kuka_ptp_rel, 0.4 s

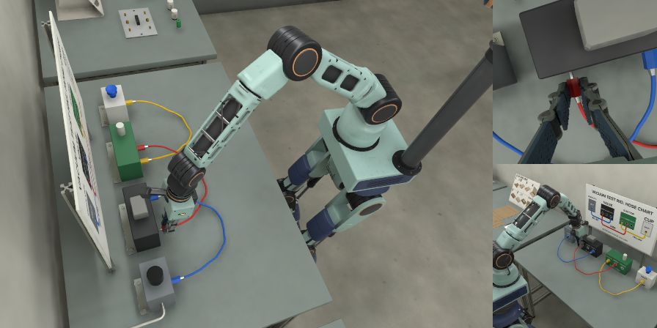R joints -2 52 17 87 -26 33 26, 633 136 67, 20 2 -98, 11 -99 0, 16. Torso joints 416. Camera 642 589 1061, -24 -52 -82, -96 24 13

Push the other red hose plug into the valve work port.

PTP_REL {A1 0.00, A2 0.81, A3 0.15, A4 -1.56, A5 0.14, A6 0.81, A7 -0.45}
GRIP(0.4)
